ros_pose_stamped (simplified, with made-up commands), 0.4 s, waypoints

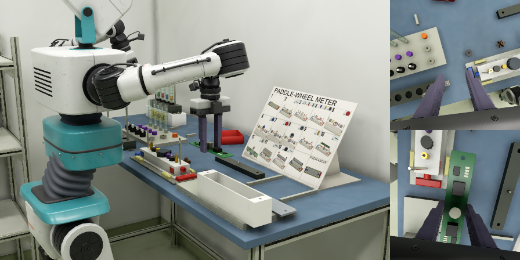R 424 -148 112, 0 -1 -100, 100 -4 0, 43. L 373 262 249, 33 -6 -94, -18 -98 0, 44. Base. Camera -457 -1385 550, 54 81 -24, 83 -55 -1
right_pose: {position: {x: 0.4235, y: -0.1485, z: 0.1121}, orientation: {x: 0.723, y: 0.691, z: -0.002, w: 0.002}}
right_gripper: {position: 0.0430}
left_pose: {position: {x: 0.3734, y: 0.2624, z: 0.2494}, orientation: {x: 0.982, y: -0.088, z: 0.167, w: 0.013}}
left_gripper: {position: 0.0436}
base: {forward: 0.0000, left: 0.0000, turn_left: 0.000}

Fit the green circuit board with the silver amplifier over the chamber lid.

right_pose: {position: {x: 0.4237, y: -0.0007, z: 0.1222}, orientation: {x: 0.722, y: 0.692, z: 0.002, w: 0.001}}
right_gripper: {position: 0.0351}
left_pose: {position: {x: 0.3733, y: 0.2625, z: 0.2495}, orientation: {x: 0.982, y: -0.088, z: 0.167, w: 0.014}}
